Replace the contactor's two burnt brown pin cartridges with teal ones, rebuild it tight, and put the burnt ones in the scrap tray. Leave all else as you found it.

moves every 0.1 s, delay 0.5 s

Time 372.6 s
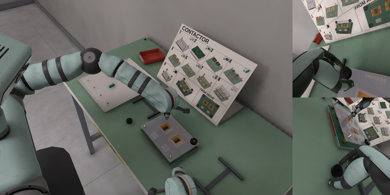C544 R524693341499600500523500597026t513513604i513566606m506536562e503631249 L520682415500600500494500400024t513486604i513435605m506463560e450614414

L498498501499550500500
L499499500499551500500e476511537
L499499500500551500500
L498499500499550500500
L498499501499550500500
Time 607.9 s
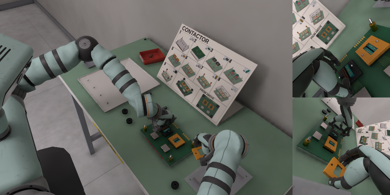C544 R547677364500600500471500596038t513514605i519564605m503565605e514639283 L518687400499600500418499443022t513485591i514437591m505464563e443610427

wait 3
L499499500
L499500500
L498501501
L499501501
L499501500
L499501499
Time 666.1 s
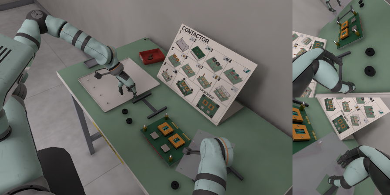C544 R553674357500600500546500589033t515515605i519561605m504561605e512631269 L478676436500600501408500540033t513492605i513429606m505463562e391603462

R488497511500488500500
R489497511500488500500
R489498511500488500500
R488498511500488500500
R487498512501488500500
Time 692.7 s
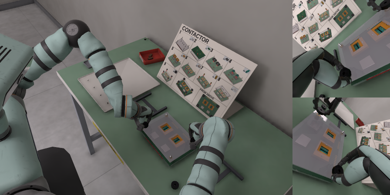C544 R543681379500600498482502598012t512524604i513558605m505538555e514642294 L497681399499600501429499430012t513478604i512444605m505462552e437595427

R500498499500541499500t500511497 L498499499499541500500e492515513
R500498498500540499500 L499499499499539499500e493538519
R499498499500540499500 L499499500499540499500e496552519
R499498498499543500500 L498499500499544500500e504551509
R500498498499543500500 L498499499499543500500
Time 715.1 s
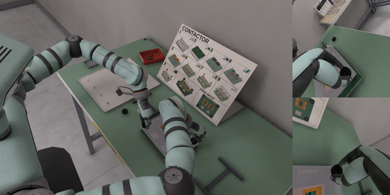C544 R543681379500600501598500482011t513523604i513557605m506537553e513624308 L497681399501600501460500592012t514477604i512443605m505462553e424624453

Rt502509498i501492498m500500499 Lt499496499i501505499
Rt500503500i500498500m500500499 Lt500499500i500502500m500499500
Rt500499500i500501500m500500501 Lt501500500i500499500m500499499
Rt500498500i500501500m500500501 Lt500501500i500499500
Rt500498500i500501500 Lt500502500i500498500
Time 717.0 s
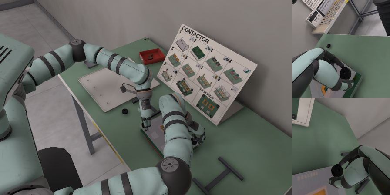C544 R543682379500600500595500470022t513515605i512563605m506536562e512623313 L497681398500600500472500596023t513485605i513436606m505463561e426628451

R499498498501459500500e501509473 L498498498500460500500e506472485
R499499499501459501500 L499499499500460501500
R500498500500459501500 L500498500500458500500
R500499500500458501500 L500499500501457499500
R500499500501457501500 L500498499501457499500
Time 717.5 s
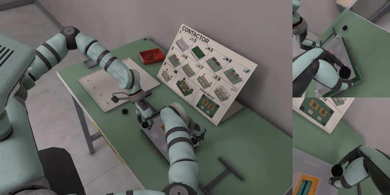C544 R543682379500600499595500530022t513515605i512563605m506536562e515627298 L497682399500600501422499562023t513485605i513436606m505463562e422612452

R500499499501457500500 L499498499501457500500e524486467
R499499499501458500500 L499498500501457500500
R498498500500458501500 L499498500502457500500
R498499500500457500500 L499499500502457501500
R499498501500458500500 L499498500501458501500
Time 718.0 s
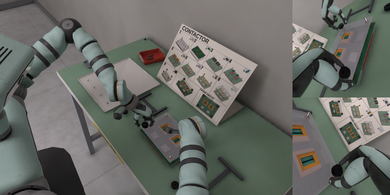C544 R543682379500600498546501589022t513515605i512563605m506536562e515632287 L497682399499600500401499488023t513485605i513436606m505463562e427602444

R499498501499467500500 L498498499501466501500
R497498500499477499500 L498498499501477501500
R497498500499487499500 L498498499500488500500
L498499499500496500500
L498499500
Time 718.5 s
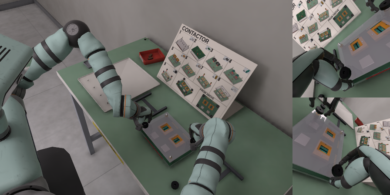C544 R544682379500600500466500594022t513515605i512563605m506536562e515639297 L497682399500600499441499419023t513485605i513436606m505463562e439595424

R498498499
R498498499500500500500
hold
Rt500503500i500498500 Lt500497500i500504500
Rt500505500i500495500 Lt500494500i500507500
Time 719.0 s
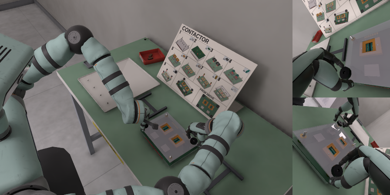C544 R544681379500600500433500575022t513515605i512563605m506536562e513639310 L497681399499600499475499403023t513485605i513436606m505463562e443594414

Rt500505500 Li500507500
Rt500505500i500495500 Lt500494499i500507499
Rt500504500i501500500 Lt500495500i500502499
Rt500504500 Lt500498500
Rt500503499i501495499 Lt500496499i500508498
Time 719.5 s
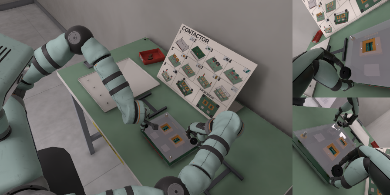C544 R544681379500600500433500575020t513517605i512562605m506536562e513639310 L496682399499600500475499403021t513484605i513438606m505463562e443594414

Rt501506498i501490498m500500498 Lt500491498i501514497m500500497
R498499500500501500500t500504499i500492499m500500497 L498498500500501500500t501487496i502518495
R498498500500509500500t500505499 L498498500500509500500
R498498499500519500500t500506499i500493499m500500497 L499498500500519500500i502516496m500500497
R498498499500530499500t501508498i501492498 L499498499500529500500
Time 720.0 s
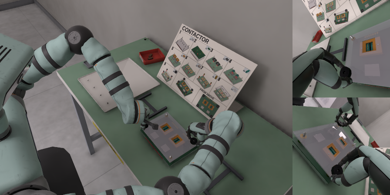C544 R544681379500600499433501575014t513522605i513560605m506536562e513639310 L496682399499600500475499403015t513479605i513441606m505463562e443594414

R499498500500539499500t501509498i501490498m500500497 L498498500500538500500m500500497
R499498500501542500500t502510498i501489497 L498498500499542500500
R499498500501543500500t502511497i501488497m500500497e503486474 L499498499499542499500t499488497m500500498
R499498500501543500500t502512496i502487496 L499498499499542499500
R498498499501542500500t502512497m500500498 L498498500499542500500m500500498e478516535
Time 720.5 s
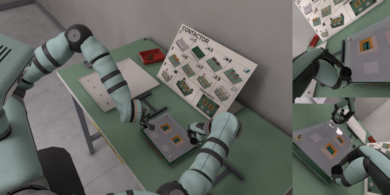C544 R544681379500600499445501583013t512522604i513558605m506536559e514640304 L497682399499600500461499408012t514478604i513444605m505463559e442594418

R499498499501542500500m500501498 L498499500499543500500e479511528
R498498499501543500500 L498499500499543500500e482509521
R498498499500541499500 L498499500499541500500m500499498e488507514
R499498499500540499500 L498500500499539500500e492508510
R499498500500540500500t501511497i501488497 L499499500499538500500e495527514
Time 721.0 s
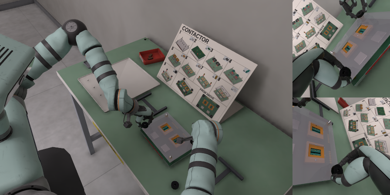C544 R544682379500600499520501598011t513523604i513557605m506536555e515634288 L497682399499600501408500461012t513477604i512443606m505463555e432601439

R498498500500540500500t501509497i501490497 L499499500500539500500e497543516
R498498500500541500500t500504499i500495499 L499499500499541501500e503547510
R499498500500542500500t500505499i500493499 L499499500499543501500e509542501
R499498499500536499500t501507498i501492498 L498499499498537500500e513532495
R498498500499527499500t501509498i501491498 L498499499499527500500
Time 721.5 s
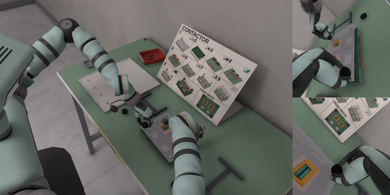C544 R544682379500600500584500555011t513523604i513557605m506537553e515626292 L497682399500600501408499539012t513477604i512443606m505462553e423605449

R498498500499516500500t502508498i501493498 L499499499500516500500
R498498499500506500500t501505499i500496499
Rt502505499m500500501
Lt498489497i503515495
hold
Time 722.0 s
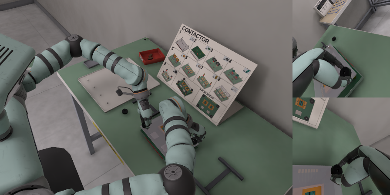C544 R544682379500600501599500483012t513522604i513556605m506537553e513622310 L497682399501600500459500591012t514477604i512444606m505462552e425625452

Rm500500501
hold
R499499499
hold
hold
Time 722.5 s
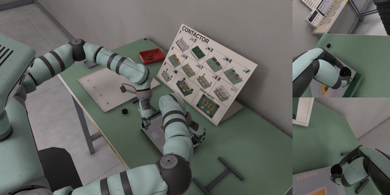C544 R543682379500600500595500469012t513522604i513557605m506537553e512621314 L497682399501600500473500596012t513477604i513444606m505462552e427627451

Rt500503499i500497499 Lt500491498i501510497
Rt500501500i500499500 Lt500498499i500503499
Rt500499500i500501500 Lt500501500i500499500
Rt500499500i500501500 Lt500501500i500499500
Rt500498500i500502500 Lt500502500i501499500
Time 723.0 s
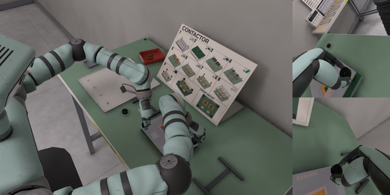C544 R543682379500600500595500469012t513522604i513557605m506537554e512621314 L497682398501600500472500596012t512478604i514444605m505462552e427627451

Rt500497500i500503500 Lt500503500i501498500
Rt500495500i500504500m500500502 Lt500506500i500494500m500501502
Ri500504500m500499504 Lm500501505
Rm500499506 Lt501503500i499497500
Lm500500505
R499498500500498500500m499500504 L499498499500498500500m500500505
R499498500500490500500 L499498499500490500500
R499498499500479500500 L499498500500479500500m500500503
R499498498500468500500 L499498500500468500500
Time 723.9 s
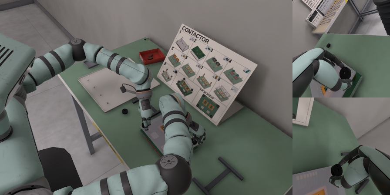C544 R543682379500600500595500469020t513517604i513562605m506537556e512621314 L497682399501600500473500596022t512484604i514437606m505463554e427627451

R499499498500461500500 L499498499501461500500e491466501
R499498498501460500500 L498498498501460500500e497456492
R500498498501461500500 L498498498500461500500
R500499498500461500500 L498499499500462500500
R500500499500461501500 L499500500500461500500
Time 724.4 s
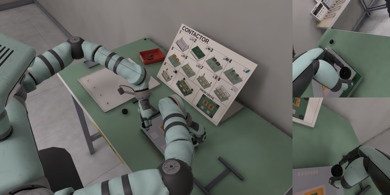C544 R543682379500600500599500485022t513516604i513564605m505536562e513622309 L497682399500600500457500590023t513485604i513437606m505463561e424625453

R500499500501460501500 L500498501500459499500
R499499500501458500500 L500498500500458499500
R499498500500457500500 L500498499501458499500e521490475
R499498499500458501500 L500497499501457500500e524486467
R500498500501458501500 L500498500501457501500e524486463
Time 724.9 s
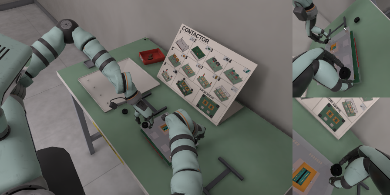C544 R544682379500600499578500562022t513516604i513564605m505536562e515628290 L496682399498600501405498531023t513485604i513437606m505463562e424603447

R500497501501457501500 L499497500502457500500
R498498500500457500500 L498498499502457500500
R497499500500458500500 L498500499501457501500
R498498501500465500500 L499499500501464501500
R498499501499474500500 L499498500501474501500
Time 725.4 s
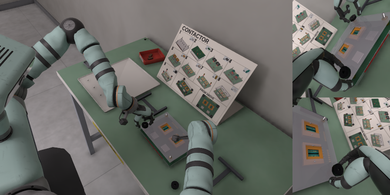C544 R544682379500600498518502598022t513516604i513564605m505536562e516634288 L497682399499600499408499460023t513485604i513437606m505463562e431599438

R498498501499485499500 L498498499500485501500
R497498500 L497498499500495500500
hold
hold
Rt500501500i500499500 Lt500499500i500502500
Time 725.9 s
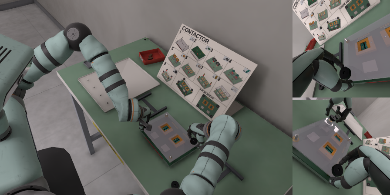C544 R544682379500600500440500580022t513516604i513564605m505536562e513639308 L497682399499600500467499406023t513485604i513437606m505463562e442593414

Rt500504500i500495500 Lt500495500i500506500
L499499500
Rt500504500i500495500 Li500506499
Rt500504500i499500500 Lt500496500i500502499
Ri500501500 Li500501500
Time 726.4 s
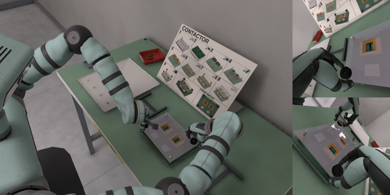C544 R544682379500600500434500575022t513516604i513564605m505536562e513639309 L496681399499600500475499403023t513485604i513437606m505463562e443593413

Rt499503500 Lt500496500
Rt499503500 Lt500498499i500504499
R498498500t500504500 Lt500494498i501510497m500500498
Rt500501500i500497500 Lt501489497i502515496m500500497
Rt500505499i500493499m500500499
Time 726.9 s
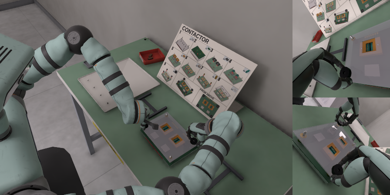C544 R544682379500600500434501575015t513521604i513561605m505536562e513638309 L497682399499600500475499403015t513479604i513441606m505463562e443593413

Rm500500497 Lm500500497
Rt500507499i500493499 Lt501489498
R498498500500507500500i501494499m500500497 L499498500500507500500t501489497m500500497
R498498499500517500500m500500497 L499498500500517500500
R498498499500528500500t500507498 L499498500500528500500
R499498500500537500500t501507498i500493499m501500497 L499499500500537500500m500500498
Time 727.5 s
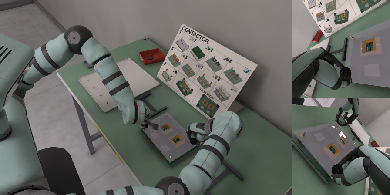C544 R544682379500600499434501575012t513523605i513559605m505536561e513638309 L497682399499600500475499403013t513478604i513443605m505463559e443593413

R498498500501541500500t502508497i500492498 L498498500500541500500
R498498500501542500500t503510498i501491498m500500498e502486472 L498498500499542500500
R499498500501542500500t502511497i501490497m500501498 L499499500499542499500m500500498
R498498500501543500500t502513496i501489497 L499499500499543499500
R498497500501543500500t502514496i501488497 L499498501499543500500
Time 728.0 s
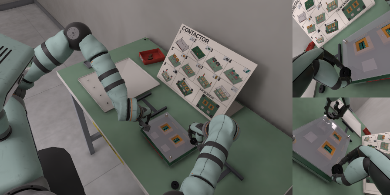C544 R544682379500600498468502595011t512524604i513559605m505536556e515639297 L497682399499600500439500421012t513478604i513443605m505463556e439594423

R499497500501542500500m500501499 L498499501499542500500e482509522
R499498500500541499500 L498500500499540500500e488503513
R499498500500539499500t502513496 L498499500499538500500e493506509
R499498500500538500500 L499499500500538500500e495520512
R500498500500539500500 L500499500500538500500e497539516
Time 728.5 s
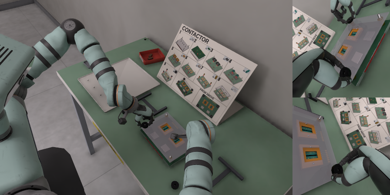C544 R544682379500600499540501592011t512524604i512558605m506537554e515631287 L497682399499600501402499482012t513478604i513443605m505463553e430601441

R500498500499541499500 L499499500499540500500
R500498500499542500500 L498499500498542501500
R500498499499539500500 L499499499498539501500
R499498499499531499500 L498499498499530500500t499490498m500499500
R499498499500520499500 L498499498500520500500
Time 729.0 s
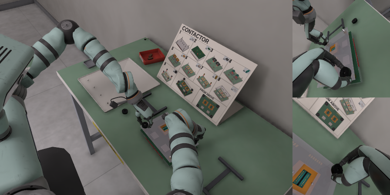C544 R543682379499600501595500532011t513524604i513557605m506538553e515623298 L497682399500600502421499561012t514478604i513444605m505463553e422611451

R499498499500509500500 L498499498500510501500
hold
Rt503513497i502492498 L499498499
Rt503514496i502491497
Rt502509498i501494499 Lt500494498i501508498
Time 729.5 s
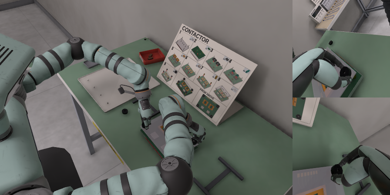C544 R543682379501600501596500473012t512523604i513556605m506538553e512620312 L497682399501600500468500595012t514477604i513443605m505462553e425626452

Rt500501500i499499500 Lt500499500i500501500
Rt499499500i499501500 Lt500501500i500499500
Rt500499500 Lt500501500i500498500
R499498499t500498500i500502500 Lt500502500i500498500
Rt500498500i500503500 Lt500503500i500498500
Rt500494500i500505500m500499503 Lt500505500i500496500m500501503
Rt501495500m500499506 Lm500500505
Rm500498506 Lm500500505
Rm500499506 Lm500500505
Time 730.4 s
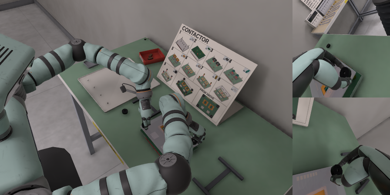C544 R544682379500600500595500469015t512520605i513558605m506538553e512620314 L497682399500600500473500596016t512480604i513441605m505462553e427627451

R499499499500496500500 L499499499500496500500m500501504
R499498500500487500500 L499499499500487500500m500501503e495493503
R499498499500477500500 L499499500500476500500m500501502e491485506
R498498498500467500500m500500501 L498499500501466500500
R499498499500461500500 L498499499501461500500m500500501
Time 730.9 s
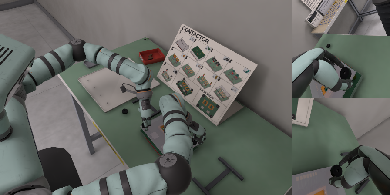C544 R544682379500600500595500469022t513515605i512563605m506536559e512620314 L497682398500600500473500596022t512484604i513437605m505462558e427627451

R499498499500460500500 L499497499500460499500
R500499498501461500500 L499498499500461500500
R500499499501461501500e501507474 L498498499500462500500
R499498499500461501500 L499498499500461500500
R499498500501459500500 L500498500500459499500
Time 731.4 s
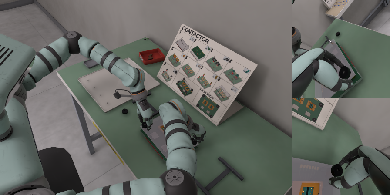C544 R543682379500600500600500510022t513515605i513563605m506536562e514622305 L497682399500600501436499577022t512484604i513437605m505464562e423620453

R500499500501458500500 L500498500500458499500
R501498500501458501500 L500498499501457500500
R500498500500458501500 L500498499501457500500e524486466
R499499499500457500500 L499498499501457500500
R498499500501457500500 L499498500502457500500
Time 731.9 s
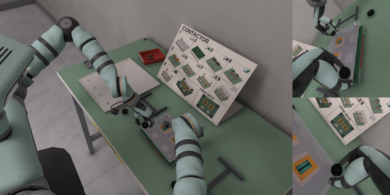C544 R543682379500600499566501575022t513515605i513563605m506536562e515626290 L496682399498600500401498512022t512484604i513437605m505464562e424602446

R498499500501458501500 L499499500501457501500
R498498500500459500500 L499498500501458501500
R498498501500466499500 L498498499501466501500
R498498501499476499500 L497499499501477501500
R497497500499487499500 L497499499500488500500
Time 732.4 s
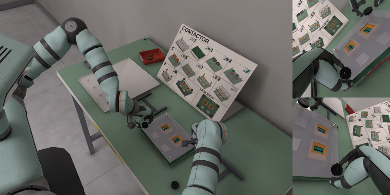C544 R544682379500600499490501599022t513515605i513563605m506536562e515634290 L497682399499600499423499436022t512484604i513437605m505464562e434596432

L498498499500496500500
R498498500499500500500
hold
hold
R498498500
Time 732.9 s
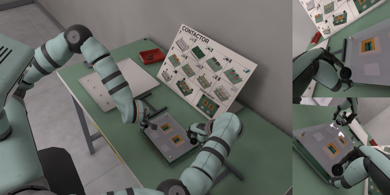C544 R544682379500600500434500575022t513515605i513563605m506536562e513638308 L496682399499600500473499404022t512484604i513437605m505464562e443593414

hold
hold
R498497500
hold
hold
hold
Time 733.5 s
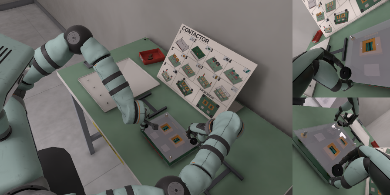C544 R544682379500600499433500575022t513515605i513563605m506536562e513638310 L496682399499600499475499403022t512484604i513437605m505464562e443593413

Rt500506500i500495500 Lt500496500i500505500
hold
Lt500496500i500505500
Rt500505500i500501500 Lt500496500i500505500
Rt500505500i500501500 Li500505500
Rt500505500 Lt500497500i500500499
Rt500502499i501497499 Lt500496500i500499499
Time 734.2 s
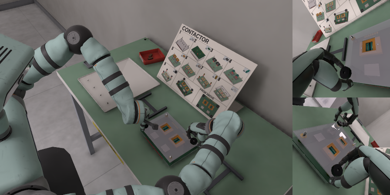C544 R544682379500600499433501575019t513517605i513561605m506536562e513638310 L496682399499600499475499403019t512483604i513439605m505464562e443593413

R497498500t500506498i501492499m500500499 Lt500499500i500504499
Rt500505498i501493499m500500497 Lt501495499i501510499m500500499
Lt501491498i502515497m500500497
R498498500500505500500t500506499m500500497 L499499500500504500500t501488497i502516496
R498498500500514500500m500500497 L499499500500514500500t501487497m500500497
R498498499500524499500i500496499 L498498500500525500500m500500497
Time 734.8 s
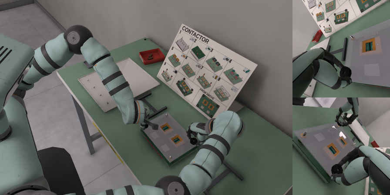C544 R544682379500600499433501575013t513523605i513560605m506536562e513638310 L496682399499600499475499403013t512478604i513441605m505464562e443593413

R498499499500534499500t501507498i500495499m500500497 L498499500500534500500
R498499500501540500500t502508498i500494499 L499499499500540500500m500500497
R498498500501543500500t503509498i501492499m500500498 L499499500499542499500
R498498500501543500500t503510497i501491498m500501498 L499499500499542499500
R499498500501542500500t503512497i501490498 L498499500499542500500t501488496m500500498
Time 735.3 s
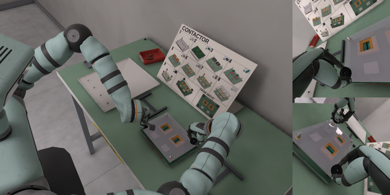C544 R544682379500600499450501587011t512523604i513558605m506536557e514638302 L497682399499600500455499411011t513477604i512444605m506463558e441593418

R499498500501542500500t503513496i501489497m500501498 L498499500499543500500
R498498500501542500500e500491501 L499499500499543500500e481511525
R499498500500542500500e501490514 L498499500499542500500m500499498e486505515
R499499500500541500500e500492513 L498499500500540500500e491504509
R499498500500540499500e499492526 L499499500500539500500e494517512
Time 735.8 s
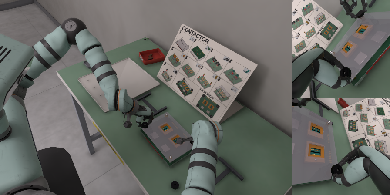C544 R544682379500600499520501598011t512524604i513558605m506537554e515634288 L497682399499600501408499462011t512477604i512444605m506463555e433598435

R500498501499540500500e498490532 L499499500499539500500e496536517
R500498501499541500500 L499499500499540500500
R500498501499542499500 L499499500500542500500
R500498500499541499500 L499499499500541500500
R499498499499532500500 L498499499499533500500
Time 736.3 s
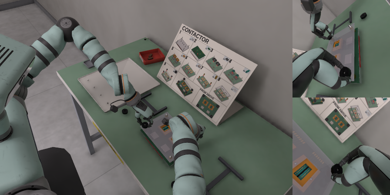C544 R543682379499600501583500555011t513524604i513558605m506537553e515627291 L497682399499600502408499539011t512477604i512444606m506462553e424603447

R499498499499522500500 L498499499499522500500
R499498499499511500500 L499499499500511499500
hold
hold
hold
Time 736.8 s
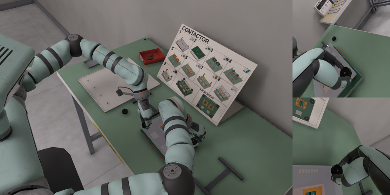C544 R543682379500600501599500483011t512523604i513557605m506537553e513621308 L497682399500600501459499591012t513477604i512444605m506462552e424623452

hold
L499499499
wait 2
Rt502510498i501493499 Lt500491498i502511497
Rt500503500i500498500 Lt500497499i500503499
Rt500499500i500501500 Lt500501500i500499500
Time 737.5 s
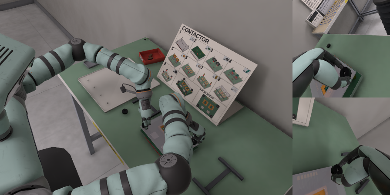C544 R543682379500600500595500469011t513523604i513557605m506537553e512620314 L497682398501600500473500596012t513477604i512444605m506462552e427627451

Rt500499500 Lt500501500i500499500
Rt500498500i500502500 Lt500502500i500498500
Rt500498500i500502500 L499499499t500502500i500498500
Rt501494500i500505500m500500502 Lt500506500i500493500m500501502
Ri500503500m500500505 Li500495500m500500505
Ri500503500m500498506 Lt500504500m500500506
Rt500498500m500499506 Lm500500505
R499498499500498500500m500500505 L499499499500498500500m500500505
R499498499500490500500 L499498499500489500500
R499499499500479500500 L499498499500479500500e492486505
R499498499500468500500 L499498500501468500500
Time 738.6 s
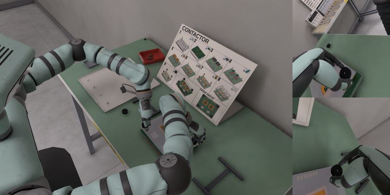C544 R543682379500600500595500469021t513516604i513562605m506537556e512620314 L497682398501600500473500596022t512484604i512437606m506463556e427627451

R499498499501461500500 L499498500501461500500
R499498498501461500500 L499498499500461500500m499500501
R499498498500462500500 L498498499500462500500
R500499499500463500500e501507476 L498499500500463500500
R500499499501463500500 L498499499500464500500e507487489
